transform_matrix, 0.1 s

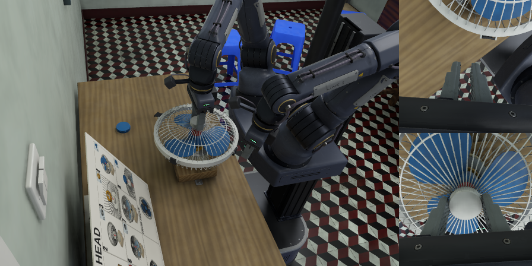R 376 95 1006, 0 0 -100, 1 -100 0, 43. L 272 242 1005, 11 -13 -99, -68 -73 2, 13. Base. Camera 623 794 1678, -25 -67 -70, -96 27 9
right matrix: 1.000 0.008 -0.001 0.376 0.008 -1.000 -0.002 0.095 -0.001 0.002 -1.000 1.006; gripper: 0.043
left matrix: 0.726 -0.679 0.106 0.272 -0.667 -0.733 -0.130 0.242 0.166 0.024 -0.986 1.005; gripper: 0.013
base: 0.000 0.000 0.000

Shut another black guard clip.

right matrix: 1.000 0.007 -0.001 0.376 0.007 -1.000 -0.005 0.095 -0.001 0.005 -1.000 1.006; gripper: 0.022
left matrix: 0.787 -0.610 0.088 0.278 -0.602 -0.792 -0.103 0.264 0.132 0.028 -0.991 1.017; gripper: 0.034
